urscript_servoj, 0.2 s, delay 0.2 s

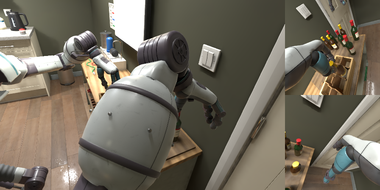R joints 118 37 -52 96 -124 99 -136, 852 -172 1069, 0 0 -100, 100 0 0, 119, tips 21 -13 152, 30 130 154, 6 130 155. L joints 85 65 -27 134 75 -84 26, 605 242 973, 6 -2 -100, -87 50 -6, 14, tips 22 -37 153, 30 -74 155, 6 -70 154. Torso joints 280. Base. Camera 636 -504 1397, 16 83 -54, 99 -17 4
servoj([2.0561, 0.6488, -0.9083, 1.6765, -2.1669, 1.7231, -2.3710]) # right
rq_move(0) # right
set_thumb([0.021, -0.013, 0.152]) # right
set_index([0.030, 0.130, 0.154]) # right
set_middle([0.006, 0.130, 0.155]) # right
servoj([1.4877, 1.1372, -0.4633, 2.3333, 1.3128, -1.4606, 0.4614]) # left
rq_move(224) # left
set_thumb([0.022, -0.037, 0.153]) # left
set_index([0.030, -0.074, 0.155]) # left
set_middle([0.006, -0.070, 0.154]) # left
set_torso([0.280])
set_base([0.000, 0.000, 0.0000])

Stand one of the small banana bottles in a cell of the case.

servoj([2.0561, 0.6491, -0.9081, 1.6774, -2.1667, 1.7234, -2.3706]) # right
servoj([1.4779, 1.1423, -0.4615, 2.3371, 1.3096, -1.4531, 0.4610]) # left
rq_move(254) # left
set_thumb([0.023, -0.049, 0.150]) # left
set_index([0.029, -0.066, 0.152]) # left
set_middle([0.006, -0.068, 0.153]) # left
